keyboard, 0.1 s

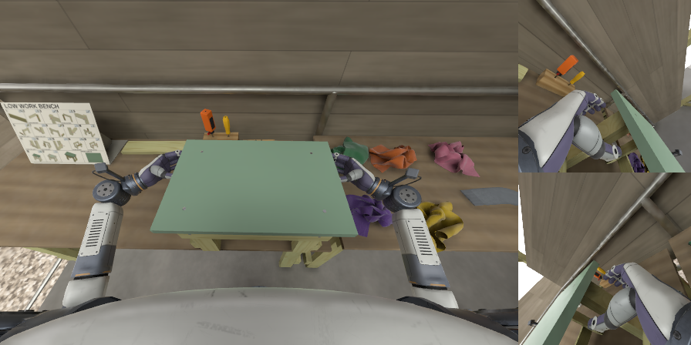R 225 437 359, -100 0 1, 1 0 100, 81, tips 15 -1 125, 21 95 125, 4 95 125, -13 95 122, -27 93 108. L -243 436 372, 100 0 -2, -2 0 -100, 81, tips 15 1 124, 21 -95 126, 4 -95 125, -13 -95 122, -28 -96 107. Base. Head 0 52. Camera 701, 0 79 61, 100 0 0

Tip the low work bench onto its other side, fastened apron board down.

R> w1 L> w1
